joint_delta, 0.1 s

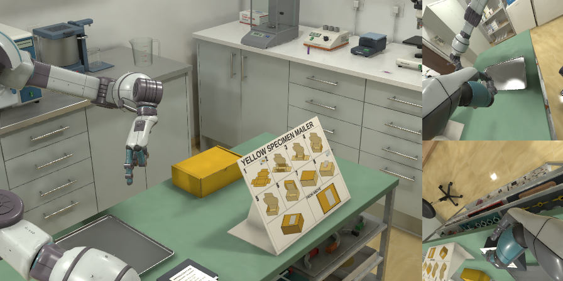R joints 81 50 -80 35 142 -82 74, 804 -501 953, 23 97 0, 0 0 -100, 16, tips 21 33 153, 23 83 155, 8 54 93. L joints 68 39 -54 115 84 -76 -37, 566 18 1036, 10 -2 -99, 14 99 0, 0, tips 44 -96 117, 40 -136 150, 7 -50 80. Torso joints 529. Base. Camera 886 -1625 1905, -5 90 -42, 100 5 -2

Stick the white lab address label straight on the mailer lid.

R489533504578499540528501t500500500i500500500m500500500 L500500500499500500499500t501500500i500500500m500500500 B500500500
